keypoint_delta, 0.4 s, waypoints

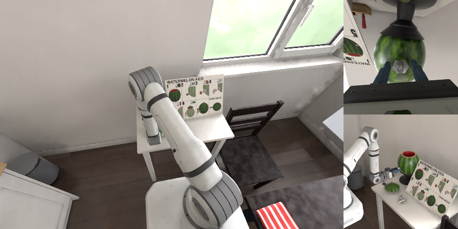R -135 671 614, -18 0 98, -96 21 -17, 49. Base. Head -10 50. Camera 837, 0 77 64, 100 0 0

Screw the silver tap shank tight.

R500499500463454494535547506 B500500500
